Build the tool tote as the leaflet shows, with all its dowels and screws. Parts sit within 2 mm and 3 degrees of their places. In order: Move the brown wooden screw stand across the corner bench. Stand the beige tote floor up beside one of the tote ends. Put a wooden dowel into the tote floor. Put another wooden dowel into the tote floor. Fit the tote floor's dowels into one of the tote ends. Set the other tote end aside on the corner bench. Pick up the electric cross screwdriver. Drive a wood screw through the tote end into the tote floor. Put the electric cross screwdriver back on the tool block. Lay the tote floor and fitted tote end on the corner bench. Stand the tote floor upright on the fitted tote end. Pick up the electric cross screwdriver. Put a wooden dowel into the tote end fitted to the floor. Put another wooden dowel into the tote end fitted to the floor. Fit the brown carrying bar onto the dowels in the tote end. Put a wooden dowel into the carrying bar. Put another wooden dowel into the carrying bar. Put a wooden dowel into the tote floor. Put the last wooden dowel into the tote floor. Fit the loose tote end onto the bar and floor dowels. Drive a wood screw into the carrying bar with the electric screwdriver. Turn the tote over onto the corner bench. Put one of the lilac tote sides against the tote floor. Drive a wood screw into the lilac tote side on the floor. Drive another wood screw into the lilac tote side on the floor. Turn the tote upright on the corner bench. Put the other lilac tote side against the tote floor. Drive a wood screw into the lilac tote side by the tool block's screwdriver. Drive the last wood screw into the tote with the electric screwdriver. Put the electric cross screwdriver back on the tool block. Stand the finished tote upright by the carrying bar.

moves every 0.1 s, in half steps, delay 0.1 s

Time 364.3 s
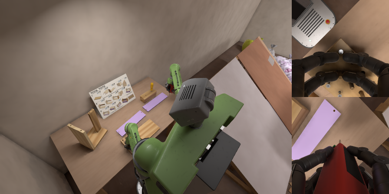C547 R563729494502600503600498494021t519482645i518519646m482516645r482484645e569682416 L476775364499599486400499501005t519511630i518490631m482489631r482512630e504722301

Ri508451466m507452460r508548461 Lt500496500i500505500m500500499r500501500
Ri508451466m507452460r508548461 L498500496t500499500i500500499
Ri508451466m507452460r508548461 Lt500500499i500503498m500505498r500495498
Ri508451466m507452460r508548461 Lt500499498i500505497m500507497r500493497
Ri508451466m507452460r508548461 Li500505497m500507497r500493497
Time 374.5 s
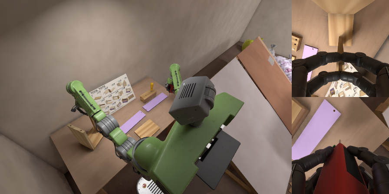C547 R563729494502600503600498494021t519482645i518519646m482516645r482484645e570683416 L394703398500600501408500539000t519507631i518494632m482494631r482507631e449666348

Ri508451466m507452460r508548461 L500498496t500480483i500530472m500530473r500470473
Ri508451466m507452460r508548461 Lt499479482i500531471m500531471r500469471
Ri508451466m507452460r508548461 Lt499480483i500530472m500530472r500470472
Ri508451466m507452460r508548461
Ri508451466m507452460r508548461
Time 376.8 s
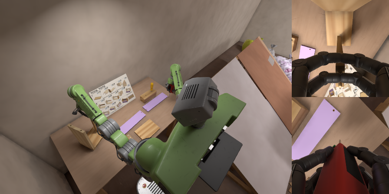C547 R563729493502600504600499494021t519482645i518519646m482516645r482484645e569683416 L394709398499600504408497540000t518505629i518496629m482495627r482506627e449673348

Ri509451466m507452460r508548461 L502546496t501483486i500526477m500526481r500473481
Ri509451466m507452460r508548461 L502540496t501494494i500512490m500512493r500487493
Ri509451466m507452460r508548461 L500526496t500507500i500494499m500494501r500504501
Ri509451466m507452460r508548461 L500506496t500510502i500488501m500489504r500510504
Ri509451466m507452460r508548461 L502482498496500500500t500509502r500512505
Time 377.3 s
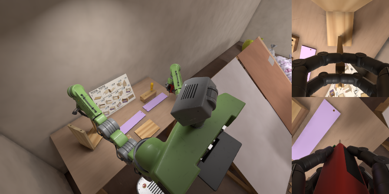C547 R563729494502600504600498494021t519482645i518519646m482516645r482484645e569683416 L394710398500600503408499540000t518509629i518495628m482494625r482506625e449672348

Ri509451466m507452460r508548461 L506458499502500500500m500491505r500513506
Ri509451466m507452460r508548461 L516448504514498498500m500494503r500506502
Ri509451466m508452460r508548461 L527454509529496495500m500498501r500501501
Ri509451466m508452460r508548461e498500504 L545472513543496493500r500498500e527518455
Ri509451466m508452460r508548461 L560486517555496492500
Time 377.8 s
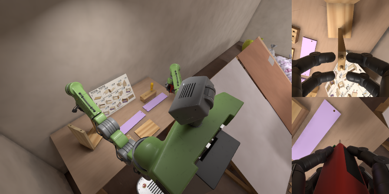C547 R563729494502600503600498494021t519482645i518519646m482516645r482484645e570683416 L398700401502599516408496538016t519516631i518484630m482484631r482518631e450668346

Ri509451466m508452460r508548461 L577500515555496490500
Ri509451466m508452460r508548461 L591514511550498488500
Ri509451466m508452460r508548461 L600530504536498488500
Ri509451466m508452460r508548461 L601550498520498488500
Ri509451466m508452460r508548461 L595570493505498489500
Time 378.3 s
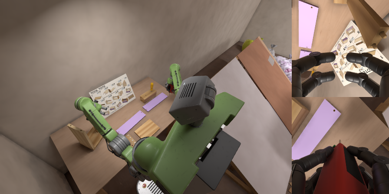C547 R563729494502600503600498494021t519482645i518519646m482516645r482484645e570683416 L419703405507584553406488531016t519516631i518484630m482484631r482516631e466687331

Ri509451466m508452460r508548461 L588586488493498491500
Ri509451466m508452460r508548461 L577596481485498494500
Ri509451466m508452460r508548461 L571600476480500496500
Ri509451466m508452460r508548461 L566600469476500497500
Ri509451466m508452460r508548461 L562600465474500499500
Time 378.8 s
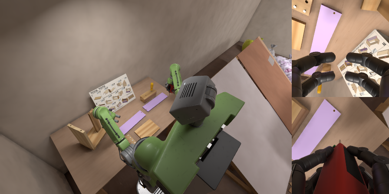C547 R563729494502600503600498494021t519482645i518519646m482516645r482484645e570683416 L441726401510589545405496530016t519516631i518484630m482484631r482516631e482701323

Ri509451466m508452460r508548461 L559598459472500501500
Ri509451466m508452460r508548461 L556596452471500503500
Ri509451466m508452460r508548461 L553592446471502507500
Ri509451466m508452460r508548461 L554590438469502508500
Ri509451466m508452460r508548461 L550584433469502508500
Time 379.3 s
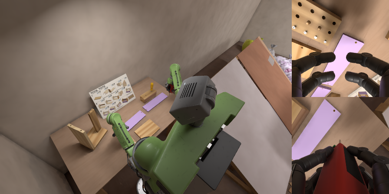C547 R563729494502600503600498494021t519482645i518519646m482516645r482484645e570683416 L455751389507597522405500531016t519516631i518484630m482484631r482516631e493710315

Ri509451466m508452460r508548461 L544576435471504509500
Ri509451466m508452460r508548461 L533560445477504507500
Ri509451466m508452460r508548461 L523540460483502506500
Ri509451466m508452460r508548461 L513522475
Ri509451466m508452460r508548461 L505508489496500502500
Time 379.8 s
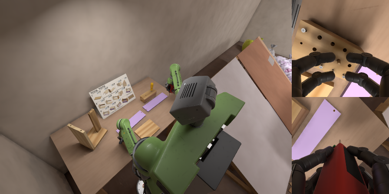C547 R563729494502600503600498494021t519482645i518519646m482516645r482484645e569683416 L464767376500600501405500532016t519516631i518484630m482484631r482516631e500714308

Ri509451466m508452460r508548461
Ri509451466m508452460r508548461
Ri509451466m508452460r508548461
Ri509451466m508452460r508548461
Ri509451466m508452460r508548461
Ri509451466m508452460r508548461 L500498498
Ri509451466m508452460r508548461
Ri509451466m508452460r508548461
Ri509451466m508452460r508548461
Ri509451466m508452460r508548461
Ri509451466m508452460r508548461 L500500498
Ri509451466m508452460r508548461 L500506498
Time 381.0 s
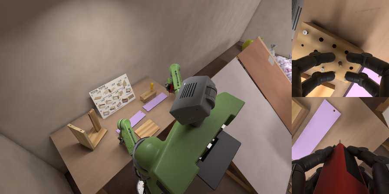C547 R563729494502600503600498494021t519482645i518519646m482516645r482484645e569683416 L464767375500600500405500532016t519516631i518484630m482484631r482516631e501714307

Ri509451466m508452460r508548461 L500512498
Ri509451466m508452460r508548461 L500520496
Ri509451466m508452460r508548461 L500526496502500500500
Ri509451466m508452460r508548461 L500528496
Ri509451466m508452460r508548461 L498524496
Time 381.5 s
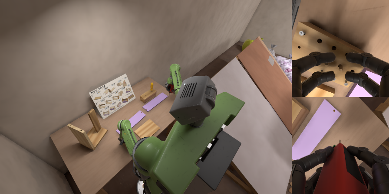C547 R563729494502600503600498494021t519482645i518519646m482516645r482484645e569683416 L464772375500600500405500532016t519516631i518484630m482484631r482516631e501716307

Ri509451466m508452460r508548461 L500518498
Ri509451466m508452460r508548461 L500512498
Ri509451466m508452460r508548461
Ri509451466m508452460r508548461
Ri509451466m508452460r508548461
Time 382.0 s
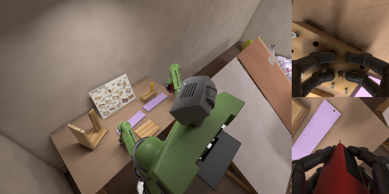C547 R563729494502600503600498494021t519482645i518519646m482516645r482484645e569683416 L464776375500600500405500532016t519516631i518484630m482484631r482516631e501718307

Ri509451466m508452460r508548461
Ri509451466m508452460r508548461 Lt500496500i500503500m500504500r500496500
Ri509451466m508452460r508548461 Lt500495500i500505500m500505500r500495500
Ri509451466m508452460r508548461 Lt500495500m500505500r500495500
Ri509451466m508452460r508548461 Lt500496500i500505500m500505500r500495500
Ri509451466m508452460r508548461 Lt500497500i500505500m500505500r500495500
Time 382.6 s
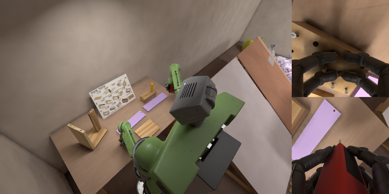C547 R563729494502600503600498494021t519482645i518519646m482516645r482484645e569683416 L464776375500600500405500532007t519511631i518489630m482488631r482512631e501718307

Ri509451466m508452460r508548461 Lt500497500i500505500m500503500r500497500
Ri509451466m508452460r508548461 Lt500496500i500505500m500500499r500500499
Ri509451466m508452460r508548461 Lt500496500i500504500
Ri509451466m508452460r508548461 Lt500500499i500501499m500503498r500497498
Ri509451466m508452460r508548461 Lt500499498i500503497m500506497r500494497
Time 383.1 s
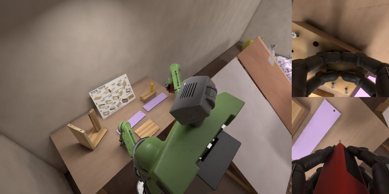C547 R563729494502600503600498494021t519482645i518519646m482516645r482484645e569683416 L464776375500600500405500532000t519507631i518494631m482489631r482511631e501718307

Ri509451466m508452460r508548461 Li500505497m500508497r500492497
Ri509451466m508452460r508548461 Lt500498498m500507497r500493497
Ri509451466m508452460r508548461 Li500504498
Ri509451466m508452460r508548461
Ri509451466m508452460r508548461
Ri509451466m508452460r508548461
Ri509451466m508452460r508548461
Ri509451466m508452460r508548461
Ri509451466m508452460r508548461
Ri509451466m508452460r508548461
Ri509451466m508452460r508548461 L500494496
Ri509451466m508452460r508548461 L500488496
Ri509451466m508452460r508548461 L500478498
Ri509451466m508452460r508548461 L498470500
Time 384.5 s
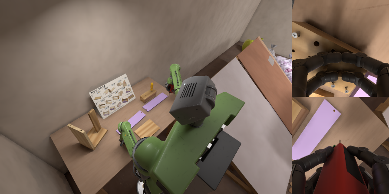C547 R563729494502600503600498494021t519482645i518519646m482516645r482484645e569683416 L464775375500600500405500532000t519508630i518495630m482490631r482509631e501717307

Ri509451466m508452460r508548461 L493456505504500498500e493494509
Ri509451466m508452460r508548461 L484442516509498495500
Ri509451466m508452460r508548461 L468428532517494494500
Ri509451466m508452460r508548461 L454418547523492491500
Ri509451466m508452460r508548461 L442416552529492491500
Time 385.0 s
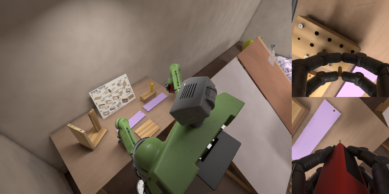C547 R563729494502600504600498494021t519482645i518519646m482516645r482484645e569683416 L461762379502600507405500530000t519508630i518495630m482490631r482509631e499714310

Ri509451466m508452460r508548461 L433410553531492492500
Ri509451466m508452460r508548461 L430408544533492494500
Ri509451466m508452460r508548461 L429406538531492496500
Ri509451466m508452460r508548461 L426406528529492497500
Ri509451466m508452460r508548461 L425406519528494499500
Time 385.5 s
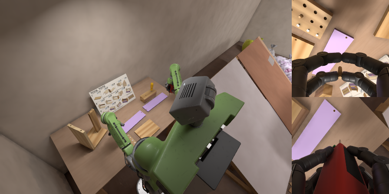C547 R563729494502600503600498494021t519482645i518519646m482516645r482484645e569683416 L444739393507594533403499524000t519508630i518495630m482490631r482509631e488707318

Ri509451466m508452460r508548461 L426408511526494501500
Ri509451466m508452460r508548461 L423410505524494503500
Ri509451466m508452460r508548461 L418412496520494502500
Ri509451466m508452460r508548461 L413416488516492504500
Ri509451466m508452460r508548461 L406424477511492505500
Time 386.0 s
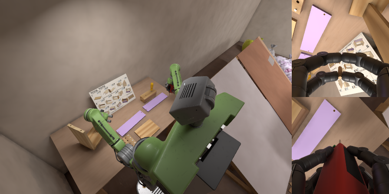C547 R563729494502600504600498494021t519482645i518519646m482516645r482484645e570683416 L424716397505585553402495518000t519508630i518495630m482490631r482509631e475698322

Ri509451466m508452460r508548461 L399434470505492507500
Ri509451466m508452460r508548461 L396450462495492505500
Ri509451466m508452460r508548461 L396468456485490504500
Ri509451466m508452460r508548461 L401488448473490503500
Ri509451466m508452460r508548461 L408502445466490502500
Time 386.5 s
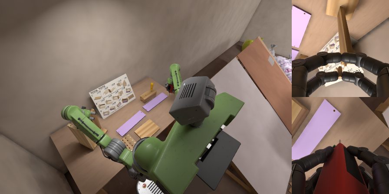C547 R563729494502600504600498494021t519482645i518519646m482516645r482484645e570683416 L398701390499585553401492511000t519508630i518495630m482490631r482509631e459684324

Ri509451466m508452460r508548461 L418514440458490501500
Ri509451466m508452460r508548461 L429518435452492498500
Ri509451466m508452460r508548461 L443514435452494496500
Ri509451466m508452460r508548461 L457508441454496497500
Ri509451466m508452460r508548461 L475504455464498498500
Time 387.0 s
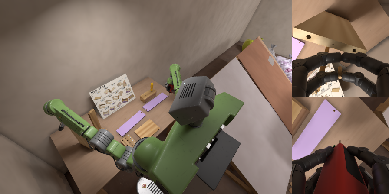C547 R563729494502600504600498494021t519482645i518519646m482516645r482484645e570683416 L377704374499598519400497507000t519508630i518495630m482490631r482509631e444668329

Ri509451466m508452460r508548461 L489500471476498499500
Ri509451466m508452460r508548461 L498500486
Ri509451466m508452460r508548461
Ri509451466m508452460r508548461
Ri509451466m508452460r508548461
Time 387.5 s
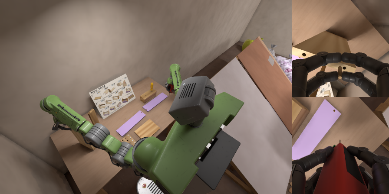C547 R563729494502600504600498494021t519482645i518519646m482516645r482484645e570683416 L373704367500600501400500506000t519508630i518495630m482490631r482509631e440662332

Ri509451466m508452460r508548461 L502500496
Ri509451466m508452460r508548461
Ri509451466m508452460r508548461 L498500498
Ri509451466m508452460r508548461 L494502501500500502500
Ri509451466m508452460r508548461 L492504503
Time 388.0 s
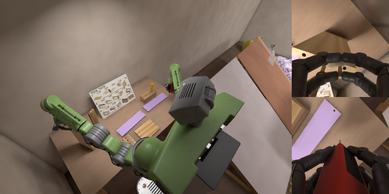C547 R563729494502600504600498494021t519482645i518519646m482516645r482484645e570683416 L373705367500600501400500506000t519508630i518495630m482490631r482509631e440663332

Ri509451466m508452460r508548461 L492504503498500502500
Ri509451466m508452460r508548461 L494502501
Ri509451466m508452460r508548461
Ri509451466m508452460r508548461
Ri509451466m508452460r508548461
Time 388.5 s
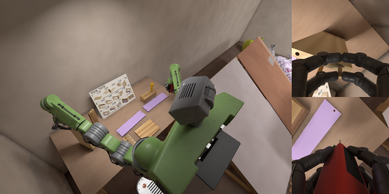C547 R563729494502600504600498494021t519482645i518519646m482516645r482484645e570683416 L371706368499600499400500506000t519508630i518495630m482490631r482509631e438663334

Ri509451466m508452460r508548461
Ri509451466m508452460r508548461
Ri509451466m508452460r508548461
Ri509451466m508452460r508548461
Ri509451466m508452460r508548461
Ri509451466m508452460r508548461
Ri509451466m508452460r508548461
Ri509451466m508452460r508548461
Ri509451466m508452460r508548461 L502500496
Ri509451466m508452460r508548461 L504504500502500498500
Ri509451466m508452460r508548461 L504508502
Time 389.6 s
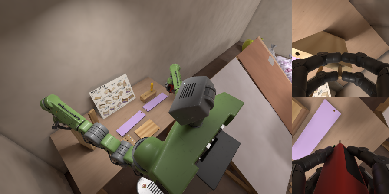C547 R563729494502600504600498494021t519482645i518519646m482516645r482484645e570683416 L371706368499600499400499506000t519508630i518495630m482490631r482509631e438663334

Ri509451466m508452460r508548461 L502510500
Ri509451466m508452460r508548461 L500510498
Ri509451466m508452460r508548461
Ri509451466m508452460r508548461
Ri509451466m508452460r508548461
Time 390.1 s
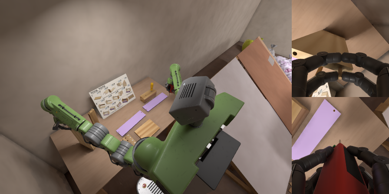C547 R563729494502600504600498494021t519482645i518519646m482516645r482484645e570683416 L371707369500600500400500506000t519508630i518495630m482490630r482509631e438664334

Ri509451466m508452460r508548461
Ri509451466m508452460r508548461 Li500503498
Ri509451466m508452460r508548461 Lt500501499i500499499m500503498r500497498
Ri509451466m507452460r508548461 Lt500505500i500493500m500497499r500503499
Ri509451466m507452460r508548461 Lt500508501i500489501m500494500r500506500
Ri509451466m507452460r508548461 Lm500494500r500507500
Ri509451466m507452460r508548461 Lm500495501r500505501
Ri509451466m507452460r508548461
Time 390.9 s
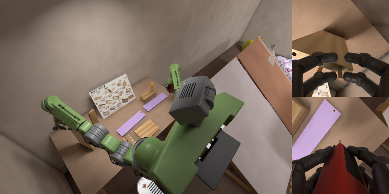C547 R563729494502600504600498494021t519482645i518519646m482516645r482484645e570683416 L371708369500600500400500506012t519515630i518486630m482486630r482514630e438664334

Ri509451466m507452460r508548461 Lm500499500
Ri509451466m507452460r508548461
Ri509451466m507452460r508548461 L502496496
Ri509451466m507452460r508548461 L502492496r500499500
Ri509451466m507452460r508548461 L502484496
Ri509451466m507452460r508548461 L505478495
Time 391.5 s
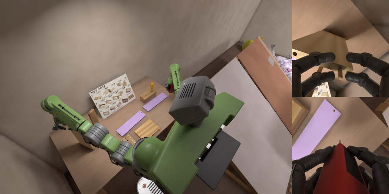C547 R563729494502600504600498494021t519482645i518519646m482516645r482484645e570683416 L371708369500600500400500506016t519516631i518484630m482484630r482516631e438664334

Ri509451466m507452460r508548461 L503478494
Ri509451466m507452460r508548461 L502482496500498500500
Ri509451466m507452460r508548461 L502490496
Ri509451466m507452460r508548461
Ri509451466m507452460r508548462
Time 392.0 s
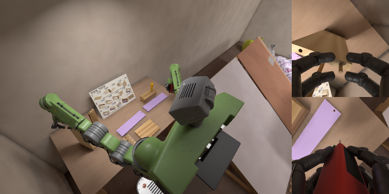C547 R563729494502600504600498494021t519482645i518519646m482516645r482484645e570683416 L371703369500600500400500505016t519516631i518484630m482484630r482516631e438660334

Ri509451466m507452460r508548462
Ri509451466m507452460r508548461 Lt500497500i500503500m500503500r500497500
Ri509451466m507452460r508548461 Lt500495500i500505500m500505500r500495500
Ri509451466m507452460r508548461 Lr500495500
Ri509451466m507452460r508548461 Lt500496500i500505500m500505500r500495500
Ri509451466m507452460r508548462 Lt500497500i500505500m500505500r500495500
Ri509451466m507452460r508548462 Lt500497500i500505500m500505500r500495500
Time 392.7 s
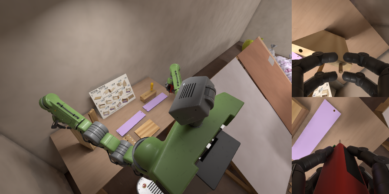C547 R563729494502600504600498494021t519482645i518519646m482516645r482484645e570683416 L371703369500600500400500505007t519511631i518488630m482488630r482511631e438660334

Ri509451466m507452460r508548461 Lt500496500i500505500m500505500r500495500
Ri509451466m507452460r508548461 Lt500496500i500504500m500505500
Ri509451466m507452460r508548461 Lt500498500i500501500m500501500r500499500
Ri509451466m507452460r508548461 Lt500494496i500510494m500510494r500489494
Ri509451466m507452460r508548462 L500500498t500486489i500521484m500521484r500478483
Ri509451466m507452460r508548462 L500502498500502502500t500480483i500530473m500530473r500470472
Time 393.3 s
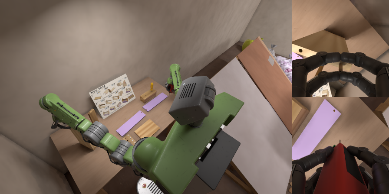C547 R563729494502600504600498494021t519482645i518519646m482516645r482484645e570683416 L371703369500600500400500505000t519506631i518495630m482494630r482505631e438660334

Ri509451466m507452460r508548461 Lt500479482i500530471m500530471r500469470
Ri509451466m507452460r508548461 Li500530472m500530472
Ri509451466m507452460r508548461 Lt499480483r500469471
Ri509451466m507452460r508548462 L502500496
Ri509451466m507452460r508548462
Ri509451466m507452460r508548461 L502502496
Ri509451466m507452460r508548461 L502508496
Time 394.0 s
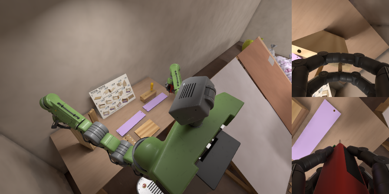C547 R563729494502600504600498494021t519482645i518519646m482516645r482484645e570683416 L371704369499600500400499506000t518505629i518495630m482494630r482504630e438661334

Ri509451466m507452460r508548461 L502514496
Ri509451466m507452460r508548462 L502520496
Ri509451466m507452460r508548462 L502526496
Ri509451466m507452460r508548461 L502532496
Ri509451466m507452460r508548461 L502540496
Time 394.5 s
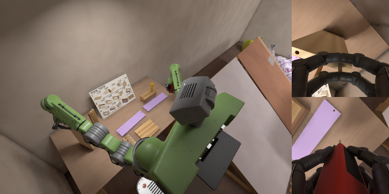C547 R563729494502600504600498494021t519482645i518519646m482516645r482484645e570683416 L371705369498600501400498506000t518505629i518495630m482494629r482504630e438663334

Ri509451466m507452460r508548461 L502546496e498534504
Ri509451466m507452460r508548462e500500504 L502550496m500531473r500470472e498536504
Ri509451466m507452460r508548462 L502556496496500496500m500530474r500469473
Ri509451466m507452460r508548461 L500558496m500530475r500469474
Ri509451466m507452460r508548461 L500560496
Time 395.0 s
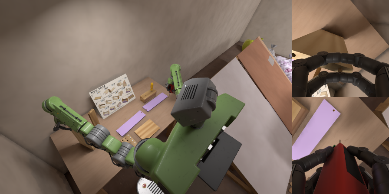C547 R563729494502600504600499494021t519482645i518519646m482516645r482484645e569683416 L371708369497600503400497506000t518505629i518495630m482495628r482505628e438667333

Ri509451466m507452460r508548461 L502558496m500530476r500469475
Ri509451466m507452460r508548462 L502556496m500530477r500469476
Ri509451466m507452460r508548462
Ri509451466m507452460r508548461 Lm500530478r500469477
Ri509451466m507452460r508548461
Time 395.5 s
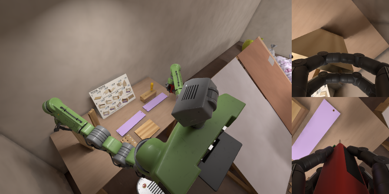C547 R563729493502600504600499494021t519482645i518519646m482516645r482484645e569683416 L371709369496600504400496506000t518505629i518495630m482494627r482505627e438669333

Ri509451466m507452460r508548461 L502552496i500529473m500529479r500470478
Ri509451466m507452460r508548462 L502546496t500488490i500521483m500521488r500479487
Ri509451466m507452460r508548462 L502536496t500501498i500503496m500503499r500497499
Ri509451466m507452460r508548461 L500518498t500511502i500490501m500491504r500509504
Ri509451466m507452460r508548461 L500494498i500488501m500489504r500510504
Ri509451466m507452460r508548461 L502464500500502498500t500508501m500490505r500511505
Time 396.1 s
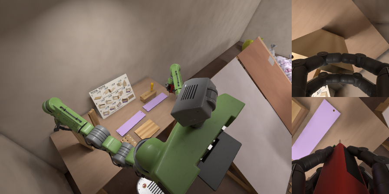C547 R563729494502600504600498494021t519482645i518519646m482516645r482484645e569683416 L371710369498600502400498506000t518508629i518495629m482494625r482506625e438668333

Ri509451466m507452460r508548462 L504436504508504503500m500493504r500509504
Ri509451466m507452460r508548462 L507414511521510511500r500503501
Ri509451466m507452460r508548461 L514408520534514518500
Ri509451466m507452460r508548461 L521406525546522523500
Ri509451466m507452460r508548461 L531410530549526526500
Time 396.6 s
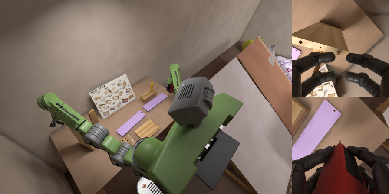C547 R563729494502600504600498494021t519482645i518519646m482516645r482484645e570683416 L371694373492598515401491511016t518516630i518484630m482484631r482517631e441662331

Ri509451466m507452460r508548462 L545416527547530528500
Ri509451466m507452460r508548462 L563426528543532527500
Ri509451466m507452460r508548461 L584442526537532525500
Ri509451466m507452460r508548461 L599464528532530520500
Ri509451466m507452460r508548461 L605498530522528515500
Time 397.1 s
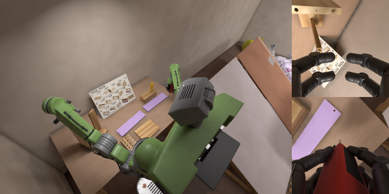C547 R562729494502600503600498494021t519482645i518519646m482516645r482484645e570683416 L385673381479581555412459526017t518516630i518484630m482484631r482517631e452673323

Ri509451466m507452460r508548462 L603528534513524508500
Ri509451466m507452460r508548462 L595558535504520500500
Ri509451466m507452460r508548461 L587576534496516496500
Ri509451466m507452460r508548461 L579590529491512491500
Ri509451466m507452460r508548461 L576598523487510488500
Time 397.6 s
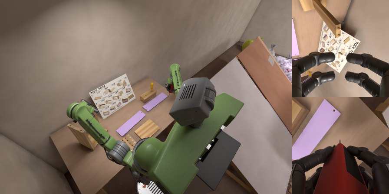C547 R563729494502600503600498494021t519482645i518519646m482516645r482484645e570683416 L408679390484573566421450536017t518516630i518484630m482484631r482516631e467689321

Ri509451466m507452460r508548462 L573604515485508488500
Ri509451466m507452460r508548462 L570606508483506490500
Ri509451466m507452460r508548461 L570608504479504489500
Ri509451466m507452460r508548461 L570606500477504491500
Ri509451466m507452460r508548461 L569606492475504491500
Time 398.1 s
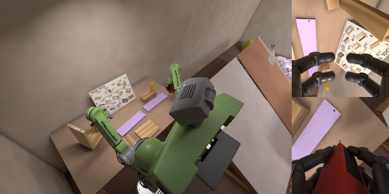C547 R563729494502600503600498494021t519482645i518519646m482516645r482484645e570683416 L429707395495583556420463547017t518516630i518484630m482484631r482517631e480701320

Ri509451466m507452460r508548462 L568604484475504493500
Ri509451466m507452460r508548462 L565602475474502495500
Ri509451466m507452460r508548461 L566602467474502495500
Ri509451466m507452460r508548461 L565600461472504497500
Ri509451466m507452460r508548461 L566600455470506498500
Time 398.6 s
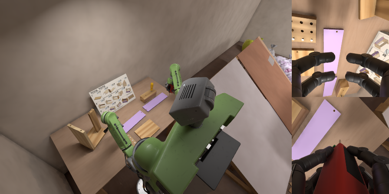C547 R563729494502600503600498494021t519482645i518519646m482516645r482484645e569683416 L447735391500593536420479556017t518516630i518484630m482484631r482517631e492710315

Ri509451466m507452460r508548462 L564596449470506500500
Ri509451466m507452460r508548462 L565594443472506501500
Ri509451466m507452460r508548461 L559586441471506503500
Ri509451466m507452460r508548461 L549572441473506503500
Ri509451466m507452460r508548461 L536552454482504502500
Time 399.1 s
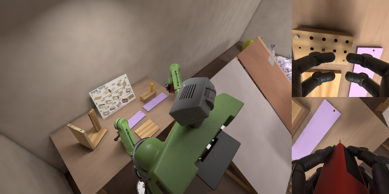C547 R563729494502600503600498494021t519482645i518519646m482516645r482484645e569683416 L463760377501599511423494563017t518516630i518484630m482484631r482516631e501717306

Ri509451466m507452460r508548462 L522532470488502501500
Ri509451466m507452460r508548462 L510514485
Ri509451466m507452460r508548461
Ri509451466m507452460r508548461
Ri509451466m507452460r508548461
